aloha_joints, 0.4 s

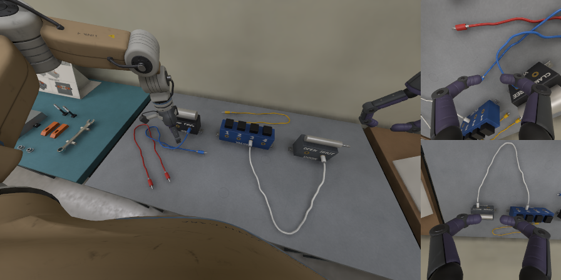R joints 147 30 -130 100 -76 44 59, 379 -298 329, 1 0 -100, 0 100 0, 30, tips 0 -24 130, 0 23 130. L joints 105 32 -113 101 -70 14 21, 384 239 119, -6 -6 -100, 74 67 -9, 30, tips 0 24 130, 0 -23 130. Torso joints 569. Base. Head 14 54. Camera 89 18 568, 57 15 -81, 25 -97 0
[1.841, 0.561, -1.980, 1.768, -1.227, 0.243, 0.365, 0.24, 0.000, 0.024, 0.130, 0.000, -0.023, 0.130, 2.562, 0.526, -2.277, 1.749, -1.320, 0.766, 1.023, 0.24, 0.000, -0.024, 0.130, 0.000, 0.023, 0.130, 0.569, 0.000, 0.000, 0.000, 0.251, 0.944]

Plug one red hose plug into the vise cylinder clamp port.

[1.902, 0.748, -2.061, 2.045, -1.153, 0.238, -0.204, 0.24, 0.000, 0.024, 0.130, 0.000, -0.023, 0.130, 2.566, 0.522, -2.278, 1.743, -1.324, 0.772, 1.017, 0.24, 0.000, -0.024, 0.130, 0.000, 0.023, 0.130, 0.566, 0.000, 0.000, 0.000, 0.250, 0.944]
